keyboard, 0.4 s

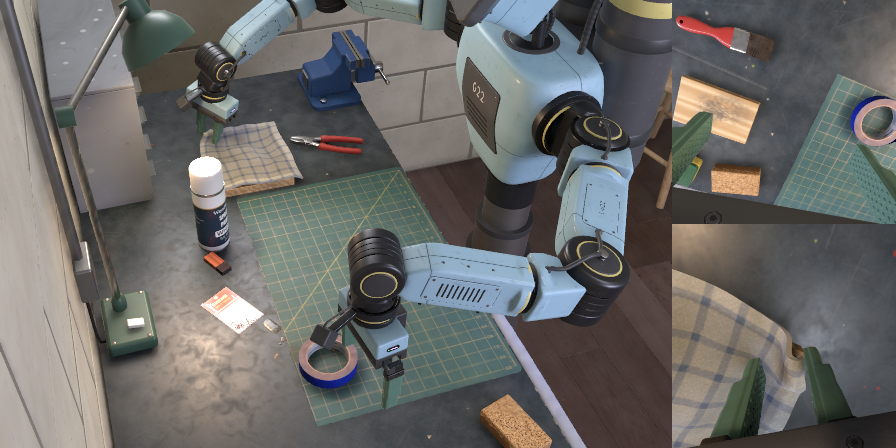R -279 1176 1551, -17 98 9, -85 -19 50, 32. L 60 953 718, 0 100 -1, -45 1 89, 110. Camera 1223, 1 69 73, 100 -1 0

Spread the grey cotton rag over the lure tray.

R> d6 r66 w7 k1 l1
